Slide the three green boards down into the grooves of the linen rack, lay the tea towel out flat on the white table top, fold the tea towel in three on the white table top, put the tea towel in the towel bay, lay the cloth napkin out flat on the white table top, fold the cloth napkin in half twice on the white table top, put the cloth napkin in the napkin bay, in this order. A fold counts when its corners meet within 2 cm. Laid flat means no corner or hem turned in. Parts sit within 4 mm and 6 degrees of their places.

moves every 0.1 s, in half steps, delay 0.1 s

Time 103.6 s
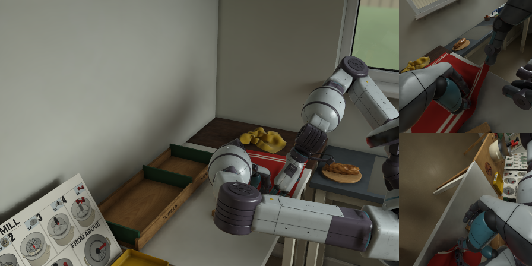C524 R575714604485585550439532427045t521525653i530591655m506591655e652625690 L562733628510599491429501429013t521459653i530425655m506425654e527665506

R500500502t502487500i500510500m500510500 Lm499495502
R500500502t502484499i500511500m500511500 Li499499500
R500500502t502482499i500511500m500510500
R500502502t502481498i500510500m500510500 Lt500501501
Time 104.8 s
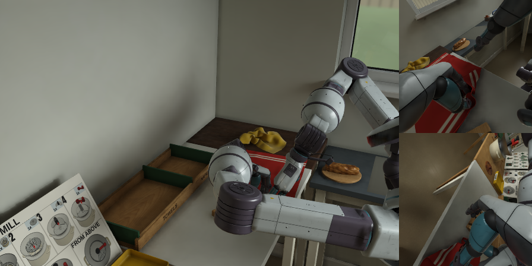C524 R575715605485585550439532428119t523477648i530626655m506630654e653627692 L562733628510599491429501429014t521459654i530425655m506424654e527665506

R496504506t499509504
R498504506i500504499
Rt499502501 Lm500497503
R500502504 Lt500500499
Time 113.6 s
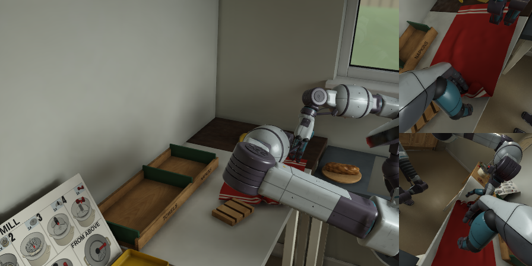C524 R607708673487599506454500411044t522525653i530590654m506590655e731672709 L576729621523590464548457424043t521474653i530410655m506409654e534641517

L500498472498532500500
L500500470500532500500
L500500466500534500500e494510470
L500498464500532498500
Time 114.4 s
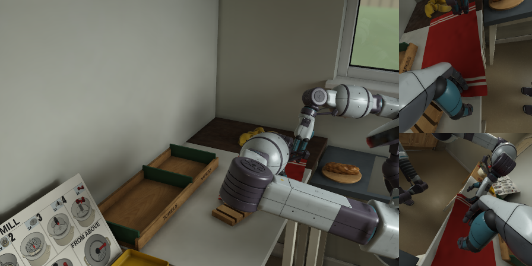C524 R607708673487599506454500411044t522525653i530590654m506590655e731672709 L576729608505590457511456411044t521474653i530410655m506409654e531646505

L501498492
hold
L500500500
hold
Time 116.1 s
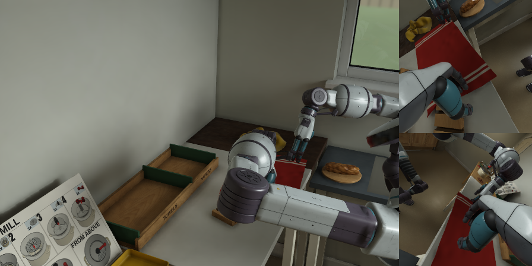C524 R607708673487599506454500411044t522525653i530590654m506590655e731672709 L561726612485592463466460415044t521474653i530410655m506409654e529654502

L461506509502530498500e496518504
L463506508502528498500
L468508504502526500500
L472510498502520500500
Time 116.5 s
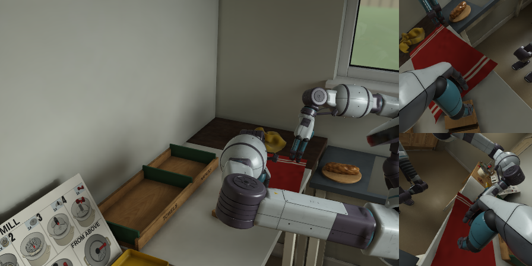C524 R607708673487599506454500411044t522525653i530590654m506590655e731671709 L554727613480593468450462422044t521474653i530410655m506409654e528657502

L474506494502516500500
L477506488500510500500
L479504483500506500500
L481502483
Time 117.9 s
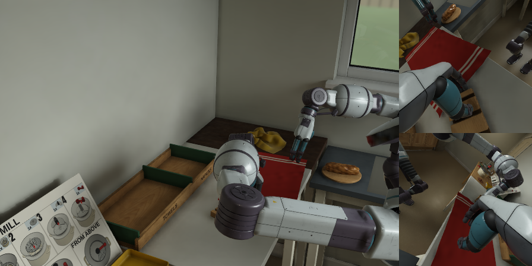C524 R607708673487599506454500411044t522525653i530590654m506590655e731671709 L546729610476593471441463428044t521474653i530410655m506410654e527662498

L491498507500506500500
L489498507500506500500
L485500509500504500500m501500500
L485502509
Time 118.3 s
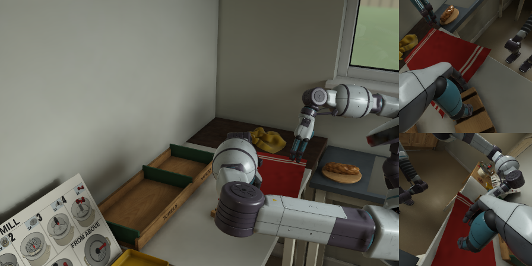C524 R607708673487599506454500411044t522525653i530590654m506590655e731672709 L544729612475593472438463431043t521474653i530410655m505410654e527662500

L482500505
L478500495
L473500482
L472502470
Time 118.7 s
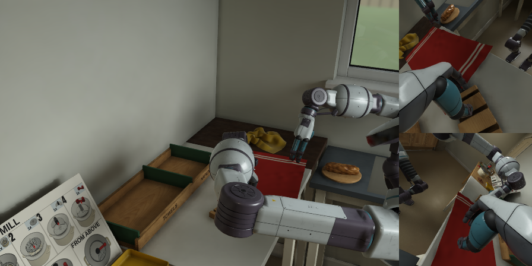C524 R607708673487599506454500411044t522525653i530590654m506590655e731672709 L540729611475593472438463431043t521474653i530410655m506410655e527663499

L470502462e501502462
L471502460
L471500458m499500500
L469500456e503504458
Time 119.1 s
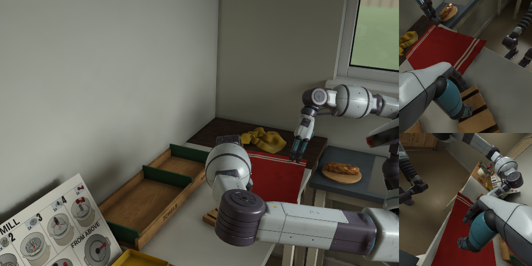C524 R607708673487599506454500411044t522525653i530590654m506590655e731672709 L534729603475593473438463431044t521474653i530410655m506410655e527664491

L467500454
L467500454
L467500454e505504458
Re498498500 L467500454m501500500
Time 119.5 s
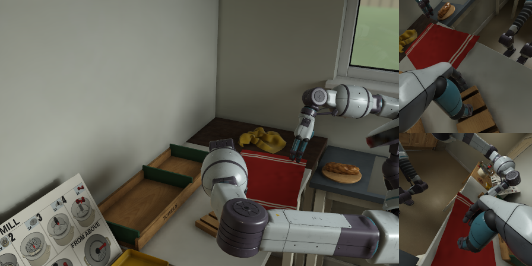C524 R607708673487599506454500411044t522525653i530590654m506590655e731673709 L527729594475593473438463431044t521474653i530410655m505410655e528665482

L469500458
L472496462
L478504466
L480500473
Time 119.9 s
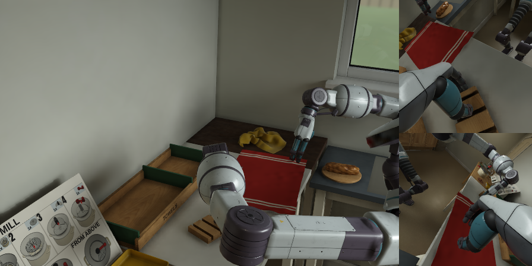C524 R607708673487599506454500411044t522525653i530590654m506590655e731672709 L523729586475593473438463431044t521474653i530410655m506409655e529665476

L485500481
L489500485
hold
hold
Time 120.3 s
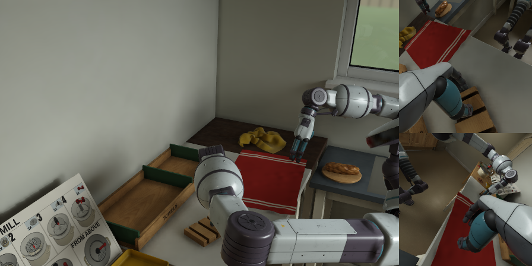C524 R607708673487599506454500411044t522525653i530590654m506590655e731672709 L520729582475593473438463431044t521474653i530410655m506409655e530666472

hold
R495500492500498498500t500498500i500502500m500502500 L502492506502498498500t500502501i500498500m500499500
R491502483498498498500t500495500i500506500m500506500 L505484514504494496500t500506501i500495500m500495500
R484504471498498498500t500492500i500509500m500509500 L508476527509490493500t500509500i500492500m500492500
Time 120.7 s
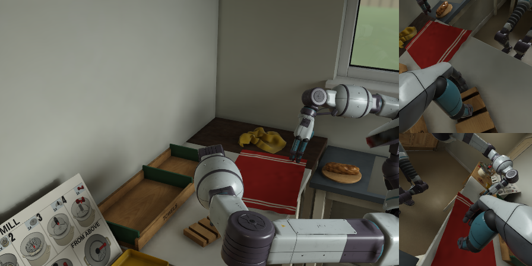C524 R606708672488599506455500411047t522524653i530591654m506592655e730672709 L520728583476593473438464430046t521475653i530409655m506409655e530666472

R480508465498496498500t500490500i500510500m500510500 L511476539511486491500t500510500i500490500m500490500
R477510458498496498500t500489500i500510500m500510500 L513478551513484491500t500511500i500489500m500489500e497494520
R475512456498496498500t500489500i500511500m500510500e463486508 L516484561513482493500t501511500i500489500m500489500
R475512454498496498500t500489500i500511500m500511500 L516488567513482493500t501511500i500489500m500489500
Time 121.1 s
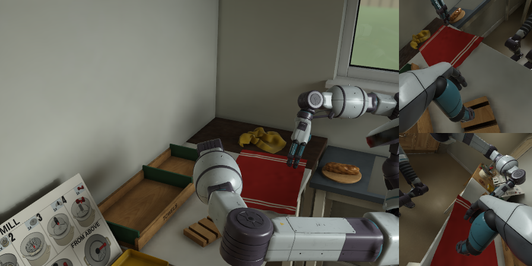C524 R602710664490599505457500410071t521512653i530604654m506604655e725669710 L522723592484596478444473422071t521488654i530396655m506396655e530666475

R477516454496494496500t500489500i500511500m500511500 L515494569513484493500t500511500i500490500m500489500e494502536
R475514454496494498500t500488500i500510500m500511500e460484505 L511492569512484495500t500511500i500490500m500490500
R477518454496494498500t500489500i500510500m500511500 L511494569512484495500t500511500i500490500m500490500e495498538
R479524456496496498500t500489499i500509500m500510499e460502505 L512502567510486495500t500511499i500490500m500490500
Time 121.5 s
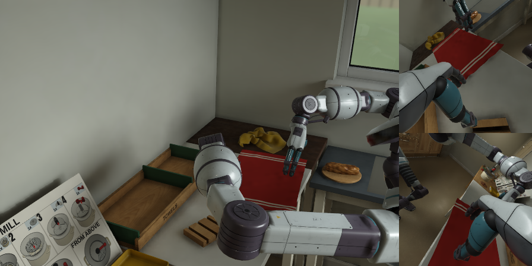C524 R597713655492600503460499408101t521497653i530619655m506619655e716664712 L525722606491598484453481414100t521502654i530382655m506382655e528665482

R475514458498496498500t500491498i500505500m500510499 L511488571512486495500t500510498m500489500e497494538
R481528457496496496500i500505499e456504505 L514504567510486495500i500494499
R475518456496494498500i500504499 L511492571512484497500e498496536
R479528456 L513510569510484495500
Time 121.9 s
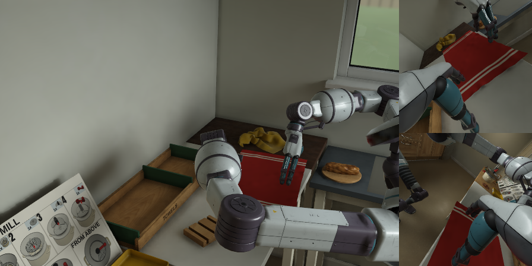C524 R593717646494600501463499407119t521487652i530628654m506630654e707661712 L528720621495599490461489409119t521513652i530371654m506370655e527666490

R475518460498496498500 L509498573512486495500e499494540
R481526459498496496500 L509512569510488497500
R481526459498496498500 L508518567508490499500
R481530461498496498500 L506530567508490499500
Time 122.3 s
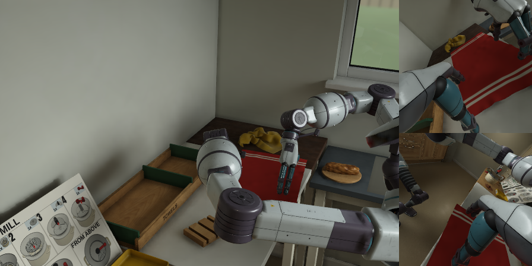C524 R589722637497600500466499406119t521487652i530630654m506630654e697660713 L530721635499600496470496405119t521514652i530372654m506370655e527666499

R482534467498496498500e456506501 L506534563508492499500e499514544
R488534477498496498500 L503538544506492500500
R493528487498498498500 L504536526506492500500
R498524494 L503534508
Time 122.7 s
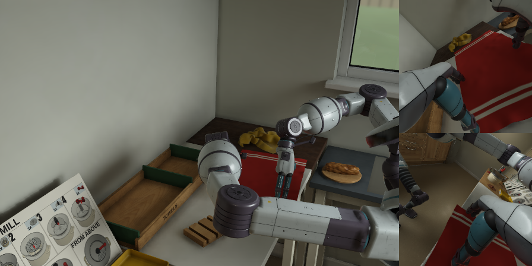C524 R586729631499600498469498405119t521487652i530630654m506630654e687661712 L531728647500600501476501403119t521514652i530372654m506370655e526670509

R500522496 L502528502
R500520500 L498522500
R500514502 L500516500
R500510502 L500512500
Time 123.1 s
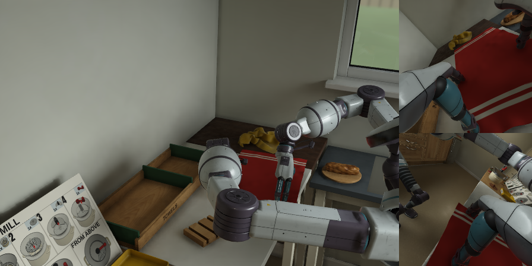C524 R586733631500600498469498405119t521487652i530630654m506630654e687662713 L531733647500600502477502403119t521514652i530372654m506370655e526673509

R500506500 L500510500
R500504498
hold
Rm500500501 L500506500t500499500
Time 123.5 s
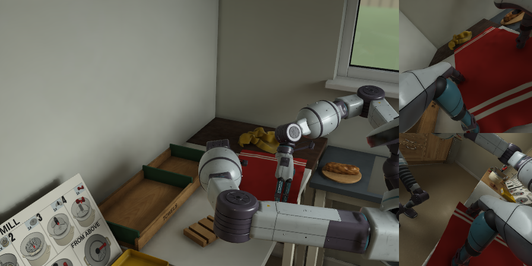C524 R586733631499600498469498405119t521486651i530630654m506630654e686662713 L531733647500600502477502403119t521514652i530372654m506370655e526673509

Lm500500499
Rt501501500
hold
Lt501498501
Rt501501500 Lm500500501
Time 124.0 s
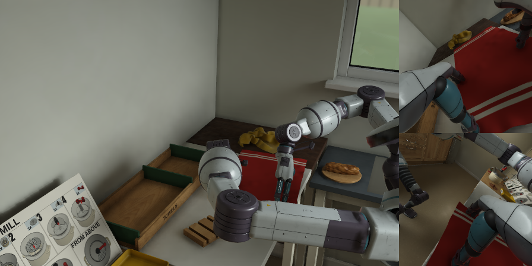C524 R586733631499600498469498405119t521486651i530630654m506630655e687662713 L531733647500600502477502403119t521515651i530372654m506369654e526673509

Rt501502500
Rt501503500
Rt502505501
Rt501505502 Lm500501500
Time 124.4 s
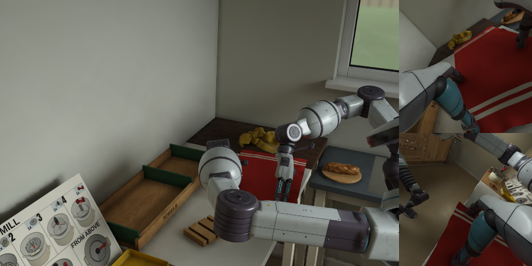C524 R586733631499600498469498405119t522488651i530630654m506630655e687662713 L531733647500600502477502403119t521514652i530372654m506369655e526673509

hold
hold
R500506500
hold
Rt500502500
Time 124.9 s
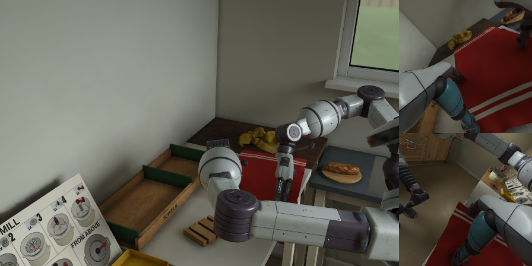C524 R586733631499600498469498405119t522490652i530630654m506630655e687662713 L531733647500600502477502403119t521514652i530372654m506370655e526673509

hold
Lt501498500
hold
hold
Rm501500500
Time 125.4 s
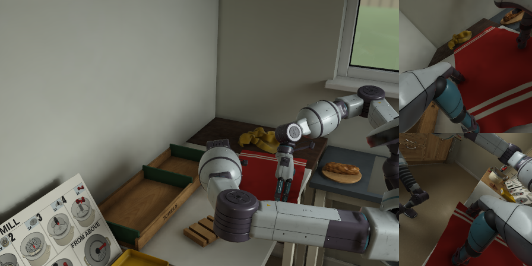C524 R586733631499600498469498405119t522490652i530630654m506630655e687662713 L531733647500600502477502403119t522514651i530372654m506370654e526673509

hold
Lt501498500
hold
Lt501497500
Lt501497501
Lt501497501
hold
Lt500497501
Rm500500499
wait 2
Rt500501500m500500501
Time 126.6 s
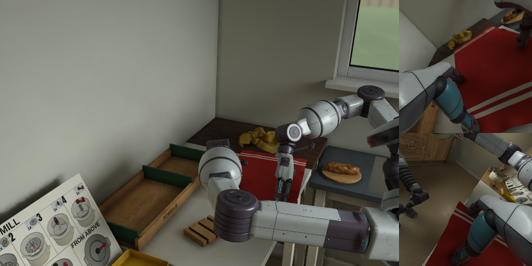C524 R586733631499600499468499405119t522490652i530630654m506631654e686662713 L531733647500600502477502403119t522511652i530372654m506370654e526673509

hold
hold
hold
hold
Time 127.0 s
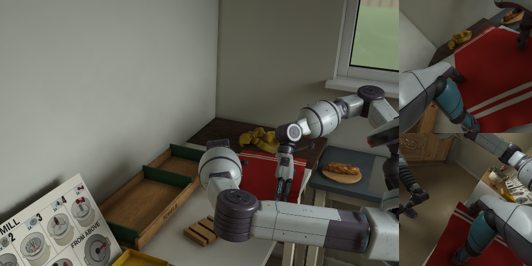C524 R586733631499600498468498405119t522490652i530630654m506630654e687662713 L531733647500600502477502403119t522510652i530372654m506370654e526673509

Rm500499500
Lt499498500
hold
hold
Rm500499501
hold
hold
Lt500499500
hold
hold
Lt500498501m499501500
hold
Lt501498501
hold
Lt501499500m501500500
hold
hold
Lm500499500
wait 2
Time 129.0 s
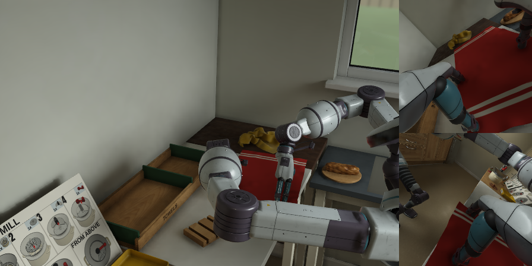C524 R586733631499600498469498405119t522490652i530630654m505630654e687662713 L531733647500600502477501403118t522509652i530372654m506370654e526673509

L500506500
hold
Rm499500500
hold
hold
hold
Rt500501500
Rm501500500
hold
Rt500502501
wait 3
Rt500501500
hold
Lm501500500
hold
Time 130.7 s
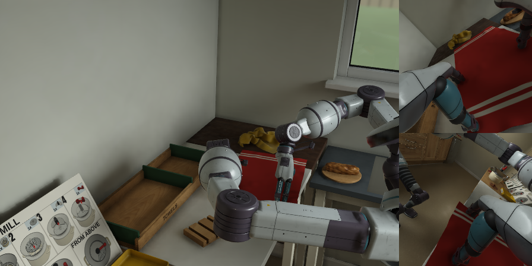C524 R586733631499600498468498405119t522491652i530630654m506630654e687662713 L531733647500600502477501403118t522509652i530372654m506369654e526673509

hold
hold
hold
Lm499501500
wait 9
Lm500500501
Rm499500500 Lt501500500
hold
hold
Lm500499500
Rm500500501
Lm501499499
hold
Rm501500500
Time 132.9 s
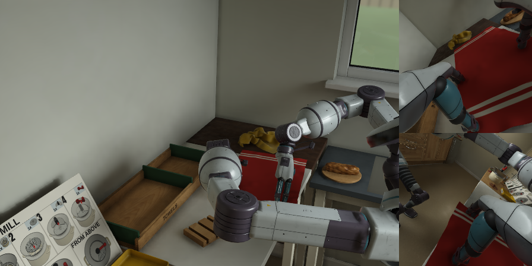C524 R586733631499600498469498405119t522491652i530630654m505630655e687662713 L531733647500600502477502403118t522509652i530372654m506369654e526673509

hold
R498506500 L500504500m499500500
R498504500 L498502500
R494504498 L496502498
R490504493 L492502495500502498500
R487504487 L488502493
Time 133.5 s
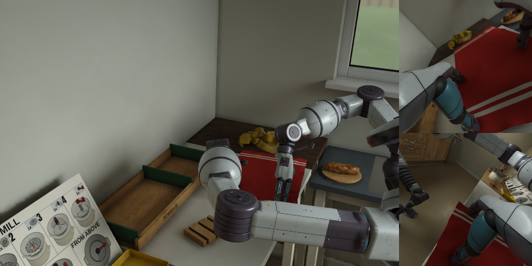C524 R585733630499600498468498405119t522491652i530630654m506630655e686662713 L530733647500600502477502403118t523509652i530372654m506369654e526673509

R483504485500502500500 L484504493502504500500
R481504483m499500500 L482502493502504500500
R479504483500504500500 L480502493500504500500e500502494
R479504485m499501500e474500496 L480504493500504500500t499500499
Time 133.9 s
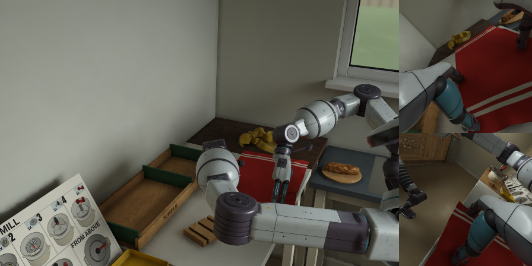C524 R582733627499600498467498405119t522491652i530630654m506630655e682661712 L528733645500600502474502403118t523509652i530372654m506369654e526674508

R481504487500502500500t499501500 L482502493500504500500
R487504489500502500500 L486504493t499502500
R489504491 L488502495500502500500t498503500e500496496
R492504493 L494502498t499504500m500502500
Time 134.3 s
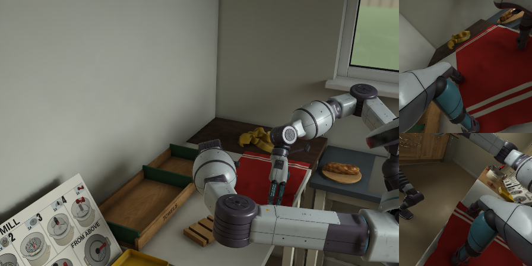C524 R579733625499600499466498406119t522491652i530630654m506631654e678660711 L525733644500600502472502404119t522510652i530372654m506368654e526676507

Lm500502501
hold
Rm500499500
Lt500499500
hold
Lt500499500
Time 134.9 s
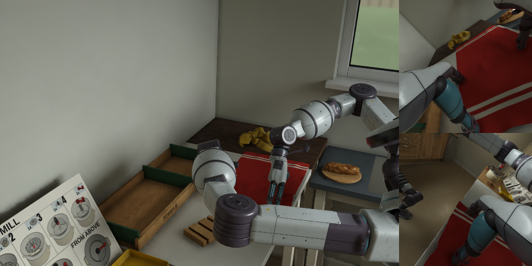C524 R578733624499600499465499406119t522491652i530630654m506630654e677659711 L524733644500600502472502404119t521513651i530372654m506369655e526675506

Lt500498500
Lt501497500m500502500
Lt501496500
hold
hold
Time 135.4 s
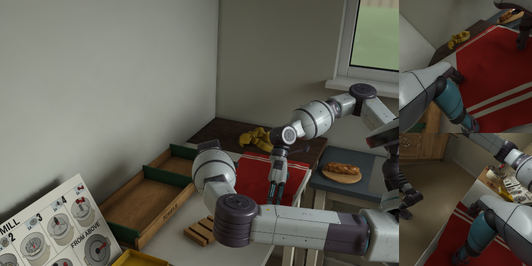C524 R578733624499600499465499406119t522491652i530630654m506630654e677659711 L524733644500600502472502404118t522510651i530372654m506370655e526675506

Lt500500501
hold
hold
Lm501501500
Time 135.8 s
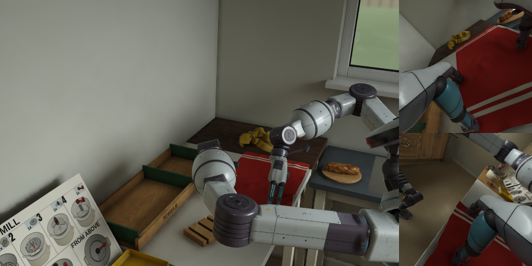C524 R578733624499600499465499406119t522491652i530630654m506630654e677659711 L524733644500600502472502404117t522509652i530372654m506370654e526675507

hold
Lt501499500
Lt501500499
Lm499500500
Lt500499500
Lt500499501
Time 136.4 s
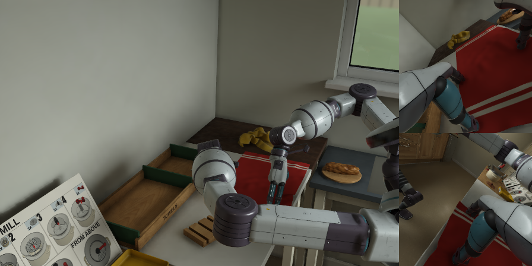C524 R578733624499600499465499406119t522491652i530630654m506630654e677659711 L524733644500600502472502404117t522509652i530372654m506370654e526675507

hold
Rm501499500
Lm500499500
hold
R500502500t500501500
R500502500498500500500m500499501 Lt500501499
hold
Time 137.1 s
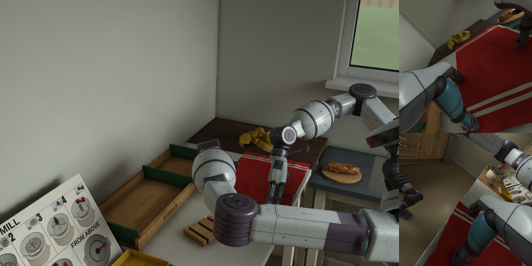C524 R578733624499600499465499406118t522491652i530630654m506630654e677659711 L524733644500600502472502404116t523508653i530372654m506370654e526675507

Lt499500500m500500501
Lt499500500
Rm499500500
hold
